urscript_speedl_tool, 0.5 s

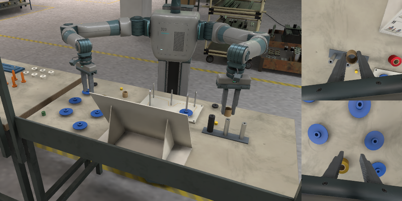R -334 702 1368, 0 100 0, -72 0 69, 48. L 346 607 1015, 0 100 0, -100 0 5, 31. Base. Camera 787, 1 48 88, 100 -2 0

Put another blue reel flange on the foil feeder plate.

speedl(in_tool([0.073, 0.118, 0.050, 0.01, -0.01, -0.02]), a=5) # right
rq_move(159) # right
speedl(in_tool([0.000, 0.001, 0.000, 0.00, 0.00, 0.00]), a=5) # left
rq_move(207) # left
set_base([0.000, 0.000, 0.000])
